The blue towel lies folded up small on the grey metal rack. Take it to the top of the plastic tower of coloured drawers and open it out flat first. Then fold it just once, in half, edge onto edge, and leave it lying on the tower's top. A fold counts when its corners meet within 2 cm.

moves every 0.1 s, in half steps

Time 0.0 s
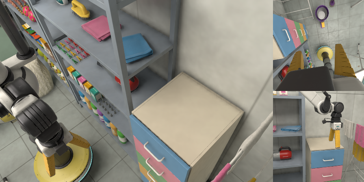C551 R433678318500600500426500433111e365557378

hold
R499498506500498500500
R500496516500496498500
R500494530499492496500
R498492542499490494496
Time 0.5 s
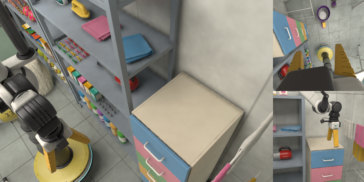C551 R433677323502600499429501430109e364555380

R499490554499486494500
R502488563499484492497
R504486577497480492500
R502484589497476490497
R501482597498474488500
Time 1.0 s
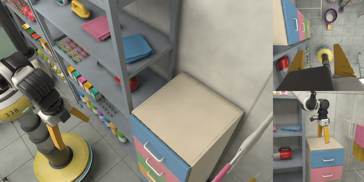C551 R434673343511599498443504418101e357548391

R501480595498474488497
R502480593500474488500
R502482593500476488497
R501480595500476488500
R503480595498474488497
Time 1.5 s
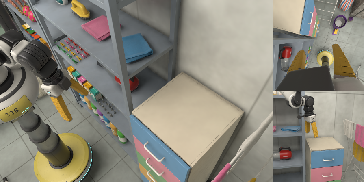C551 R434668368522598499464507407093e345542404

R503480595498474488500
R503482595500474488497
R502482593500474488500
R502480593500474488497
R501480597500474486500
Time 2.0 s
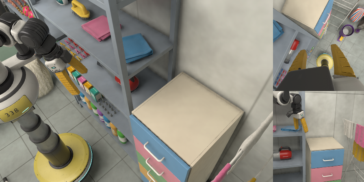C551 R435662394532595502487506401087e332539412

R501482597500474488497
R501482599500474488500
R501482597500474488497
R501480597500474488500
R501480595500474488500
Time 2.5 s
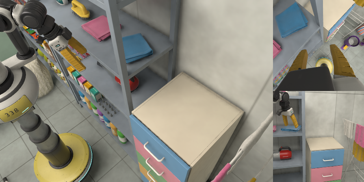C551 R435657420541591508512503401082e322539415

R504482587500476488500
R505484579500478488496
R505486569501480490500
R502488559501482492500
R500492544501488494500
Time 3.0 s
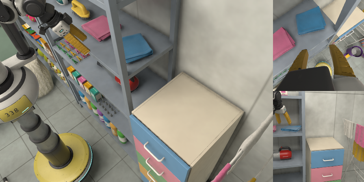C551 R436654438547587514529500404078e318539414

R500494532501490496500
R500496518
R499498508
hold
hold
hold
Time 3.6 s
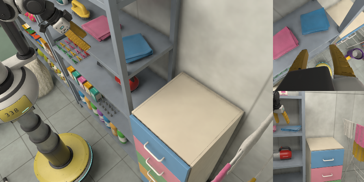C551 R436653442547587516532500405078e317539414

hold
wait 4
R505504505500500498503
R513508510502500498497
R522510517502500498500
R527514522501500496494
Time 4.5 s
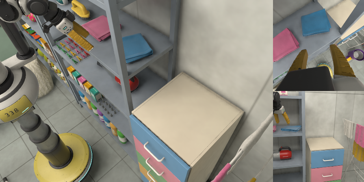C551 R439655444549586517532500405081e321539414

R532518529501500494500
R538520535503500494488
R544520536503500494500
R546520536503500494497
R544522536503500494500
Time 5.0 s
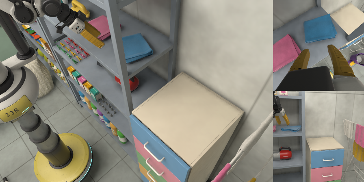C551 R450660454553583518532500405067e337540419

R542522536503500494497
R541520538503500494500
R541516538501500494500
R541516538501500496500
R542516536
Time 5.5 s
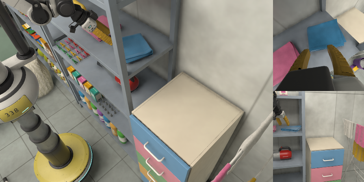C551 R460665463557580519532500405065e351544425

R544516534502500498500
R544516534502500498497
R544516534500500498500
R542514534500500498500
R536512531
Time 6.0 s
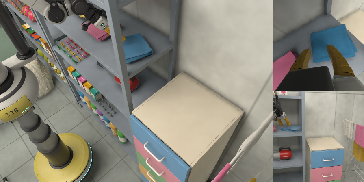C551 R473670473558579519531500405062e363549431

R531512524
R522508517
R515504512
R507502507
hold
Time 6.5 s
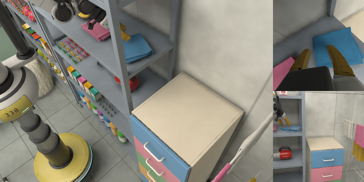C551 R477671476558579519531500405062e367552433

hold
hold
R500502500
R502508500
R502512498
R502512498
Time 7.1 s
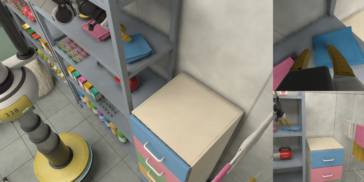C551 R478673476558579519532500405062e369553434

R500512500
R500512500
R500512500
R500510500
R498510500
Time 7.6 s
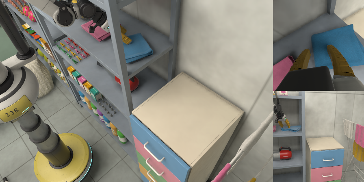C551 R478676476558579519532500405062e371554435

R500512500
R500512500
R500512500
R500512500
R500500500
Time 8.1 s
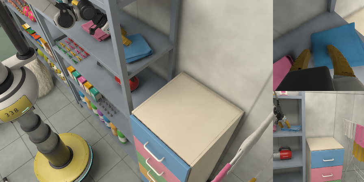C551 R478678476558579519532499405062e372555435

hold
hold
hold
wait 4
R502502502502500500493
hold
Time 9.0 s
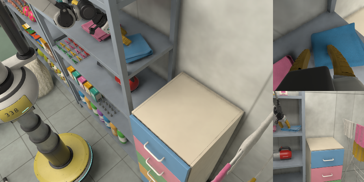C551 R478678476558579519532500405062e372555435

hold
R500504500500500500500
R500504500500500500494
hold
R502502502502500500497
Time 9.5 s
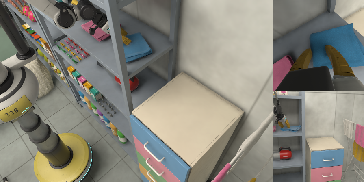C551 R478678476558579519532499405049e372555435

hold
hold
R500504500
hold
R502504502
R502504502
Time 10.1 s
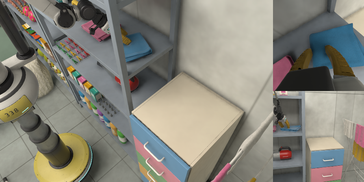C551 R478678476559579519532500405048e372555435

hold
R502504500500500500494
hold
hold
hold
R502504502502500502494
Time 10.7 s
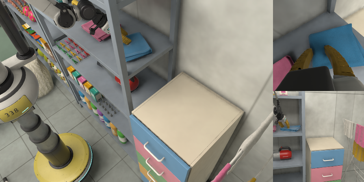C551 R478678476559579519531499405043e372555436

hold
R500504502502500500493
hold
R502504500502500500494
hold
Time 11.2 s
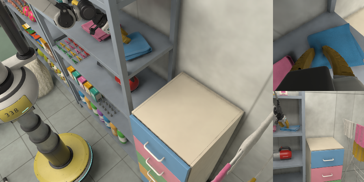C551 R478678476559579519531500405027e373555435

R502504502500500500493
hold
R500504502500500500493
hold
R502506500502500502492
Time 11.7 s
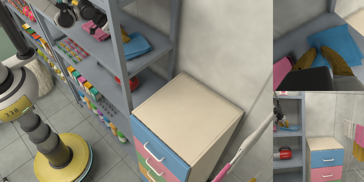C551 R478678476559579519531499405018e373556436

hold
R500504500
R500504500500500500500
hold
R502506502500500500490
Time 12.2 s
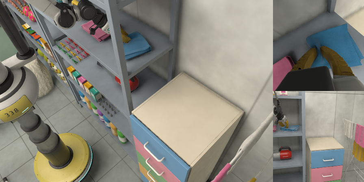C551 R478678476559579519531500405014e373556436

hold
R500504500
hold
R502506500
hold
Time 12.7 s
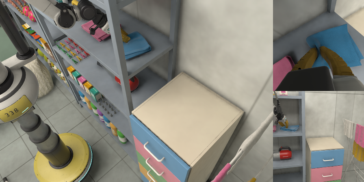C551 R478678476559579519531500405009e373556436

hold
hold
R500504500
hold
R502506500
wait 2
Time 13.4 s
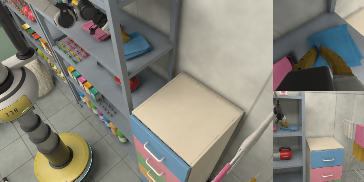C551 R478678476559579519531500405009e373556436

R498498500
R496494497
R492490497
R489482492
R485476488502500500500
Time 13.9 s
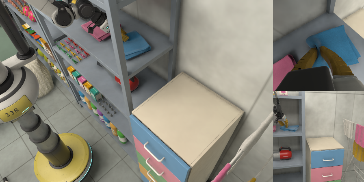C551 R476675475558579519531500405008e370554434

R484474486
R480474481
R477476479
R475478476
R477480477
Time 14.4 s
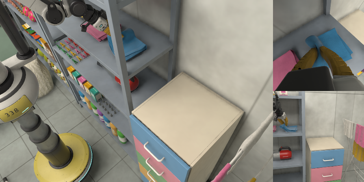C551 R470669470558579520532500405008e362548430

R477480477
R477480477
R477478477
R477478477
R477478475
